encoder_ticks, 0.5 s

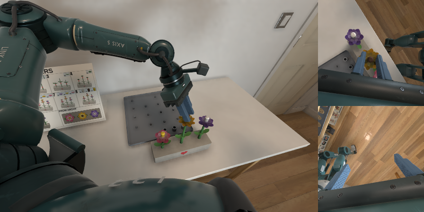R joints 121 1 82 107 58 87 70, 230 -542 1149, 0 0 -100, 0 -100 0, 110. L joints 113 45 -112 116 -61 53 -34, 392 68 1051, -4 -50 -86, -100 7 0, 26. Torso joints 424. Base. Head 26 44. Camera 103 36 1355, 65 31 -70, 44 -90 0
3423,2057,2981,3270,2713,3042,2848,110,3337,2564,779,3373,1359,2649,1658,26,424,0,0,2048,2343,2550

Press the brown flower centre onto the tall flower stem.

3423,2058,2981,3270,2713,3041,2847,110,3384,2604,808,3413,1390,2695,1679,26,424,0,0,2048,2342,2549
